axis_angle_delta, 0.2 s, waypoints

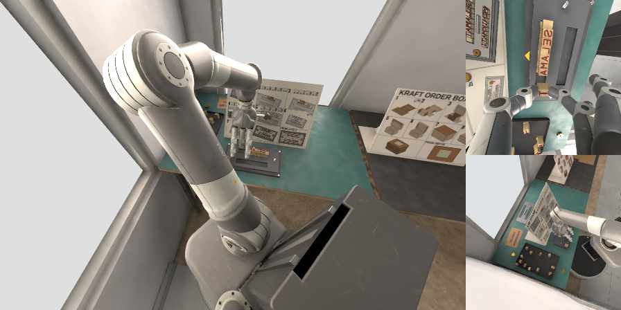R 340 -267 87, -11 14 -98, -63 75 18, 15, tips 0 -21 176, 30 95 176, 0 17 178, -30 95 176. Base. Head -42 54. Camera -6 107 678, 43 -40 -81, -68 -74 0

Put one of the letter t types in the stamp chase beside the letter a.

position: -0.5 -0.3 -1.7; rotation: 0.07 0.17 -0.98 3.2; gripper: 0.0; thumb: 0.0 0.9 -0.3; index: 0.0 0.0 0.0; middle: 0.0 -1.3 -0.5; ring: 0.0 0.0 0.0
base: 0.0 0.0 0.0
